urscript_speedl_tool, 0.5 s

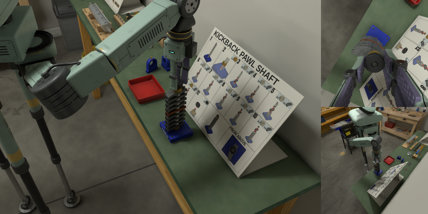R 50 542 722, 0 100 0, 51 0 86, 31. Base. Camera 761, 0 67 74, 100 0 0

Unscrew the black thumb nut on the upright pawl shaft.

speedl(in_tool([0.001, 0.001, -0.001, 0.01, 0.00, -0.95]), a=5)
rq_move(160)
set_base([0.000, 0.000, 0.000])
